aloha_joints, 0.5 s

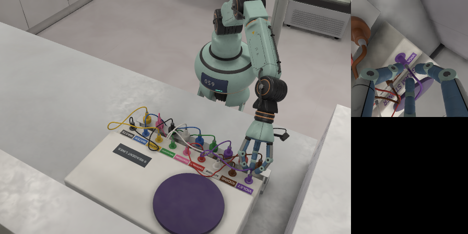R joints -35 41 69 -37 31 49, 659 383 168, 64 13 -76, 75 15 65, 23, tips 0 -20 147, 16 10 146, -16 10 146. Torso joints 298. Base. Camera 1347 487 1027, -62 -35 -70, -49 87 1
[-0.610, 0.722, 1.211, -0.642, 0.536, 0.849, 0.16, 0.000, -0.020, 0.147, 0.016, 0.010, 0.146, -0.016, 0.010, 0.146, 0.298, 0.000, 0.000, 0.000]

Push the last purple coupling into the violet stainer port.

[-0.639, 0.568, 1.295, -0.601, 0.613, 0.811, 0.17, 0.000, -0.021, 0.147, 0.018, 0.011, 0.146, -0.017, 0.010, 0.147, 0.298, 0.000, 0.000, 0.000]
